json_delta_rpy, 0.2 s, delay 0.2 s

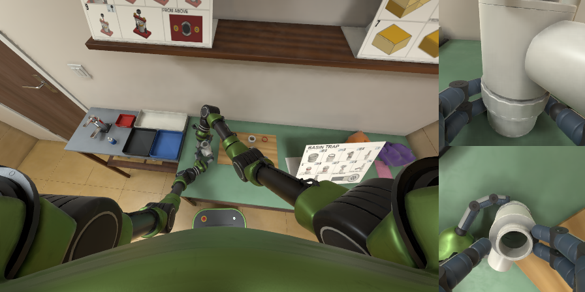R 541 79 934, -1 0 -100, 78 -63 -1, 45, tips 0 -31 146, 12 30 147, -12 31 147. L 538 80 827, 94 -24 -24, -25 -97 0, 53, tips 0 37 145, 12 -36 147, -12 -32 146. Base. Camera 98 0 1764, 46 -1 -89, -2 -100 0

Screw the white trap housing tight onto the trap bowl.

{"right": {"position": {"x": 0.1, "y": -0.3, "z": 0.2}, "rotation": {"roll": 0.0, "pitch": 0.0, "yaw": -1.5}, "grip": 0.27, "thumb": {"thumb_x": 0.0, "thumb_y": 2.6, "thumb_z": 0.0}, "index": {"index_x": 0.0, "index_y": -2.6, "index_z": 0.0}, "middle": {"middle_x": 0.0, "middle_y": -3.1, "middle_z": 0.0}}, "left": {"grip": 0.31}}
